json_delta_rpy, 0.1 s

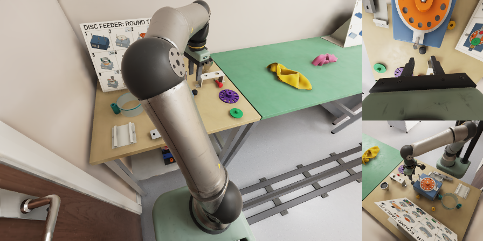R 516 -90 115, 1 -2 -100, 96 28 0, 43. Base. Camera 5 128 486, 59 -18 -79, -29 -96 0

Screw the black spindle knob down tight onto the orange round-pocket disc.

{"arm": {"position": {"x": 0.7, "y": -2.4, "z": -9.5}, "rotation": {"roll": 0.2, "pitch": 0.2, "yaw": -0.4}}}
